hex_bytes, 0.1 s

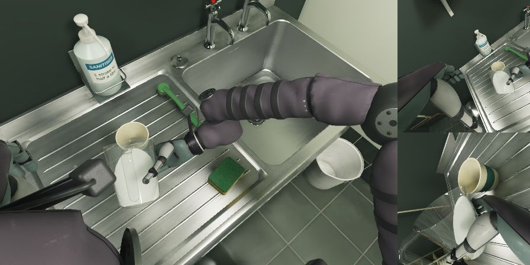R -132 602 238, -65 -9 -75, -57 72 41, 106, tips 15 -18 140, 21 104 141, 3 103 141, -13 103 136, -27 104 121. L -174 321 84, 0 100 0, 62 0 -79, 114, tips 15 24 137, 21 -109 141, 4 -109 141, -13 -110 136, -28 -111 118. Camera 1615, 3 86 52, 100 -3 0

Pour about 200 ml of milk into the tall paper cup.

8167EE80582382883C342800800800800800800800800800800800800800800800800800800800800800000800800800800800800800800800800800800800800800
